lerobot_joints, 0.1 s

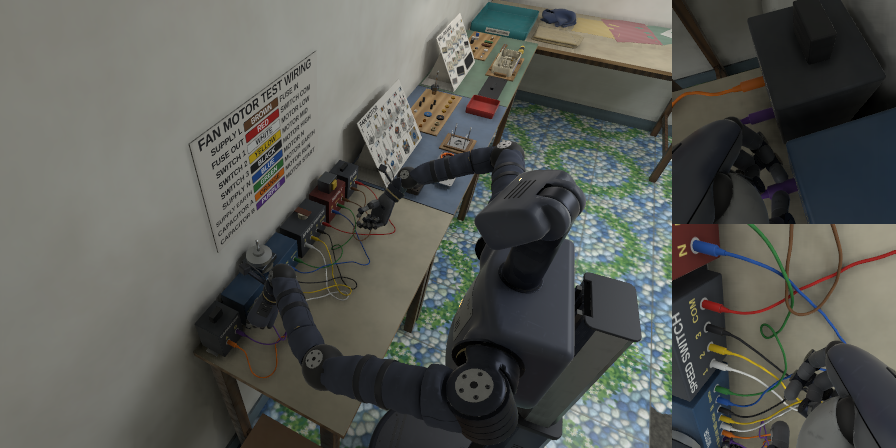R joints 38 87 -66 95 -39 38 -85, 494 -389 148, 58 81 -7, -1 -9 -100, 11, tips 17 29 106, 17 65 108, 7 44 74, -10 41 66, -21 38 59. L joints 64 -1 -79 49 38 -80 153, 674 0 42, 39 -39 -83, -6 -91 40, 0, tips 14 -36 105, 18 -56 109, 7 -45 63, -10 -43 56, -22 -42 51. Torso joints 730. Camera 189 613 1166, 25 -67 -70, -93 -36 1
{"right_j1.pos": 38.4, "right_j2.pos": 87.0, "right_j3.pos": -65.9, "right_j4.pos": 95.4, "right_j5.pos": -38.8, "right_j6.pos": 38.4, "right_j7.pos": -85.3, "right_grip.pos": 11, "right_thumb_x.pos": 17.4, "right_thumb_y.pos": 28.5, "right_thumb_z.pos": 106.1, "right_index_x.pos": 17.4, "right_index_y.pos": 65.4, "right_index_z.pos": 108.0, "right_middle_x.pos": 6.5, "right_middle_y.pos": 43.5, "right_middle_z.pos": 73.9, "right_ring_x.pos": -9.8, "right_ring_y.pos": 40.6, "right_ring_z.pos": 66.1, "right_little_x.pos": -21.4, "right_little_y.pos": 38.5, "right_little_z.pos": 59.1, "left_j1.pos": 64.5, "left_j2.pos": -0.9, "left_j3.pos": -78.6, "left_j4.pos": 49.2, "left_j5.pos": 38.1, "left_j6.pos": -80.2, "left_j7.pos": 152.6, "left_grip.pos": 0, "left_thumb_x.pos": 13.6, "left_thumb_y.pos": -36.2, "left_thumb_z.pos": 105.2, "left_index_x.pos": 18.4, "left_index_y.pos": -56.3, "left_index_z.pos": 108.9, "left_middle_x.pos": 6.6, "left_middle_y.pos": -45.4, "left_middle_z.pos": 62.7, "left_ring_x.pos": -9.7, "left_ring_y.pos": -42.9, "left_ring_z.pos": 56.1, "left_little_x.pos": -21.6, "left_little_y.pos": -41.6, "left_little_z.pos": 50.9, "t1.pos": 729.7}

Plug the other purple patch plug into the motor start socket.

{"right_j1.pos": 38.6, "right_j2.pos": 86.4, "right_j3.pos": -65.8, "right_j4.pos": 94.7, "right_j5.pos": -39.3, "right_j6.pos": 38.8, "right_j7.pos": -84.8, "right_grip.pos": 11, "right_thumb_x.pos": 17.5, "right_thumb_y.pos": 28.5, "right_thumb_z.pos": 106.1, "right_index_x.pos": 17.3, "right_index_y.pos": 65.2, "right_index_z.pos": 108.0, "right_middle_x.pos": 5.7, "right_middle_y.pos": 43.2, "right_middle_z.pos": 73.4, "right_ring_x.pos": -9.8, "right_ring_y.pos": 40.6, "right_ring_z.pos": 66.1, "right_little_x.pos": -21.2, "right_little_y.pos": 38.5, "right_little_z.pos": 59.2, "left_j1.pos": 64.9, "left_j2.pos": -2.0, "left_j3.pos": -78.3, "left_j4.pos": 46.3, "left_j5.pos": 38.1, "left_j6.pos": -78.8, "left_j7.pos": 151.3, "left_grip.pos": 0, "left_thumb_x.pos": 20.8, "left_thumb_y.pos": -56.9, "left_thumb_z.pos": 92.3, "left_index_x.pos": 22.8, "left_index_y.pos": -35.9, "left_index_z.pos": 94.2, "left_middle_x.pos": 6.6, "left_middle_y.pos": -45.5, "left_middle_z.pos": 62.6, "left_ring_x.pos": -9.8, "left_ring_y.pos": -43.1, "left_ring_z.pos": 56.0, "left_little_x.pos": -21.3, "left_little_y.pos": -41.5, "left_little_z.pos": 50.8, "t1.pos": 729.7}
